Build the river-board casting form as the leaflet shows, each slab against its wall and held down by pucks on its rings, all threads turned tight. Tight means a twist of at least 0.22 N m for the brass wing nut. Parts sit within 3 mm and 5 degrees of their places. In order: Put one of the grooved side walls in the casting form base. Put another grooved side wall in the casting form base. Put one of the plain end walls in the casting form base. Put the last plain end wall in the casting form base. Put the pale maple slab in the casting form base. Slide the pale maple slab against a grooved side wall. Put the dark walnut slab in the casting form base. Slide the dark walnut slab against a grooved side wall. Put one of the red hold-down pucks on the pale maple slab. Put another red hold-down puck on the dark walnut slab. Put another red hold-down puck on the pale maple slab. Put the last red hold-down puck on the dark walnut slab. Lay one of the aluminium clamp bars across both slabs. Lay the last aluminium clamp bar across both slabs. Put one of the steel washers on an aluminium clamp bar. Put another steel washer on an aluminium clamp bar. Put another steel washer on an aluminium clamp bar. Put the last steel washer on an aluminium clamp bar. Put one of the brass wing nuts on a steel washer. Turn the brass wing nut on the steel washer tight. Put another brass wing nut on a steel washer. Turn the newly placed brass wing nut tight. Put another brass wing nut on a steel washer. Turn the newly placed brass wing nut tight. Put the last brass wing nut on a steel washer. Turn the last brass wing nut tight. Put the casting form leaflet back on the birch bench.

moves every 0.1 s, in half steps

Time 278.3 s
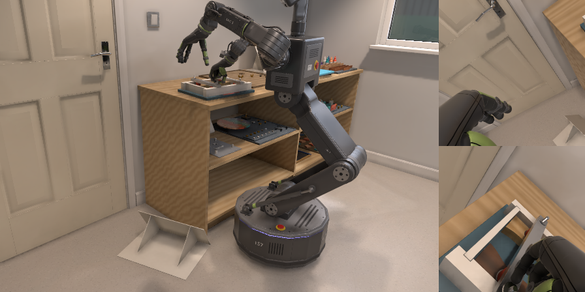C521 R499587699496600501422497562008t517530607i518562608m506545564r490542557l478541552e550530754 L477547610500600500584500445096t515512623i521394624m504394625r487393622l472396602e545522545

R500510500
hold
R502500502
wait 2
Rt500502499i500498500
Rt499500500i500499500
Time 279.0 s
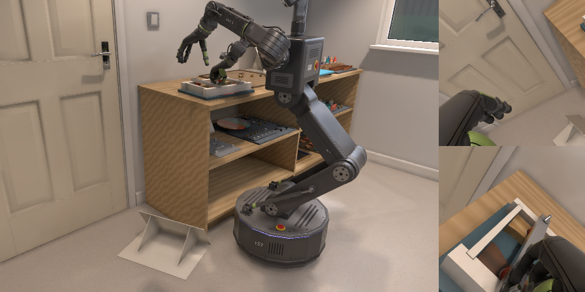C521 R499588698496600501422497562008t517530607i518562608m506545564r490542557l478541552e549531753 L477547610500600500584500445096t515512623i521394624m504394625r487393622l472396602e545522545

Rt500498500i500502500
Rt500495501i500505500
Rt500493501i499508500m500499502r500500502l500500502
Rt500495501m500499505l501498503
Rt500497499m500499507r500498506l501497503
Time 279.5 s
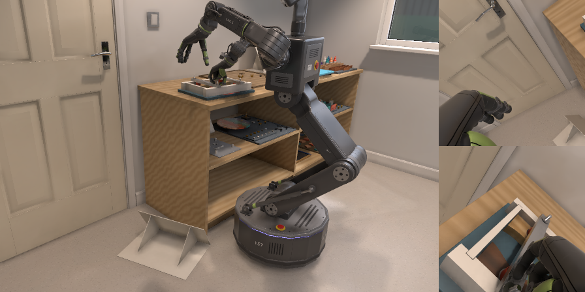C521 R499588698496600501422497562017t517525607i517569608m506544566r490542559l478541554e549531753 L477547610500600500584500445096t515512623i521394624m504394625r487393622l472396602e545522545

Rm500500506r500499505l501498503
Rm500500505l500499503
Rr500500502
Rt500501500r500500502l500500502
Rm500500501
Rr500500502l500500501
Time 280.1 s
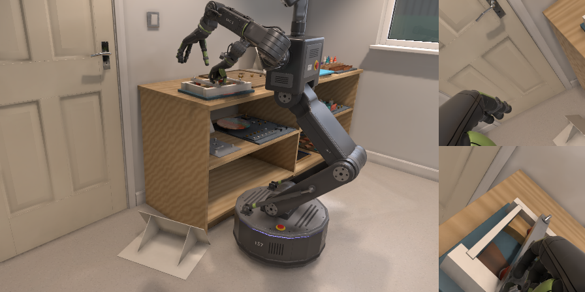C521 R499588698496600501422497562018t517524606i517570608m506543574r490541565l479538558e549531753 L477547610500600500584500445096t515512623i521394624m504394625r487393622l472396602e545522545

R502486502t500499500l500500501
R502464502
R510452517500502500500l500501501
R524458543500504500500
R535472568500508500500e543478553
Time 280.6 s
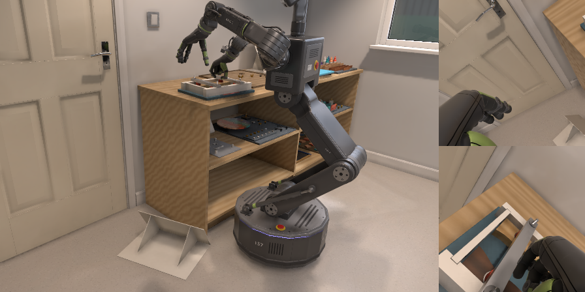C521 R502580703496600501423497563018t517523606i517570608m506543574r490540566l478539559e553527757 L477547610500600500584500445096t515512623i521394624m504394625r487393622l472396602e545522545

R541484585500510500500
R546492594498512498500
R548496594498512498500
R546498594500512498500
R544500593500512500500e579500555
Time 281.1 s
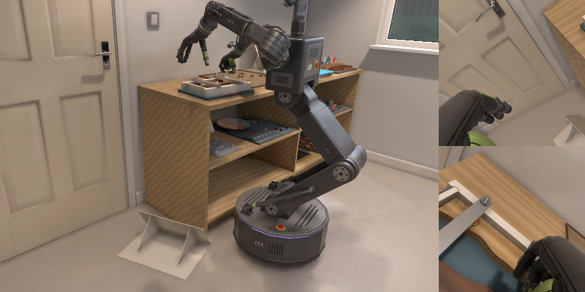C521 R514578727497600501430497571018t517523606i517570608m506543574r490540566l478539560e571526776 L477547610500600500583500445096t515512623i521394624m504394625r487393622l472396602e545522545

R546500594500512500500
R546500594500514498500
R546504594500514498500
R544504595500514500500
R544506595500514500500e594512526
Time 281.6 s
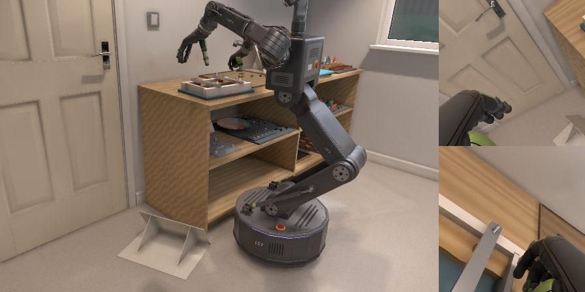C521 R526579753497600501439498579018t517523606i517570608m506543574r490540566l478539560e596529788 L477547610500600500583500445096t515512623i521394624m504394625r487393622l472396602e545522545

R544506593500514498500e592508520
R544506593500512500500e591512512
R544508595500512500500e586516505
R544510597500514500500e582514501
R544510595500514500500
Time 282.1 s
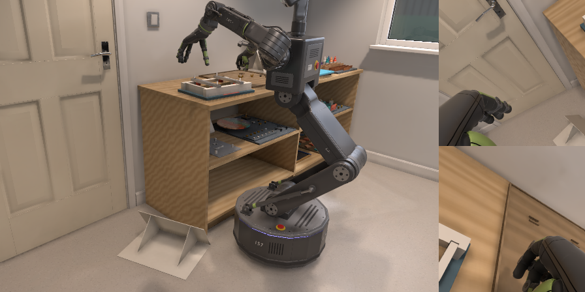C521 R538581779498600501450498586018t517523606i517570608m506543574r490540566l478539560e621533791 L477546610500600500584500445096t515512623i521394624m504394625r487393622l472396602e545522545

R544510595500512500500
R544510593500512500500
R544510593500512500500
R542512595500510498500
R542512595502510498500
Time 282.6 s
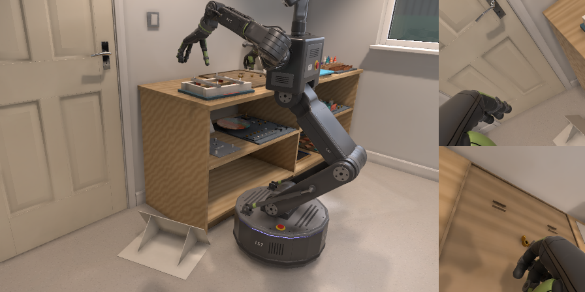C521 R550584806499600500459499591018t517523606i517570608m506543574r490540566l478539560e638537789 L477546610500600500584500445096t515512623i521394624m504394625r487393622l472396602e545522545

R544512593502510500500
R544512593500508500500
R542512593500508500500
R542512593500508500500
R544512593500506500500
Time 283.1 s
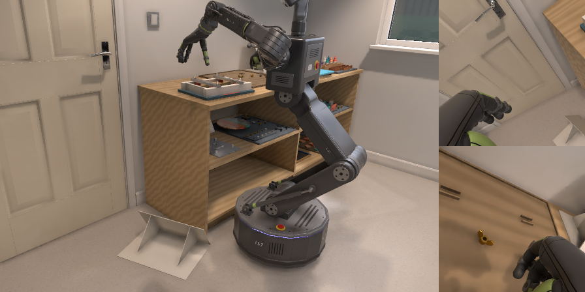C521 R562588832499600500467499594018t517523606i517570608m506543574r490540566l478539560e645539787 L477546610500600500584500445096t515512623i521394624m504394625r487393622l472396602e545522545

R544510593502506500500e507498495
R542510591e498496498
R541510589500504500500e492498503
R541510585e485502504
R534510572502502500500e483500506
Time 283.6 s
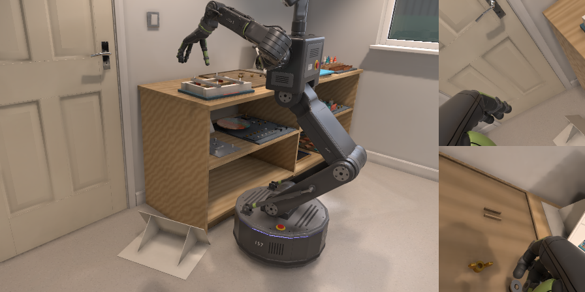C521 R575591857500600500471500596018t517523606i517570608m506543574r490540566l478539560e643539787 L477546611500600500584500445096t515512623i521394624m504394625r487393622l472396602e545522545

R524514553502502500500
R514516534
R506518515
R500514504
R498506500
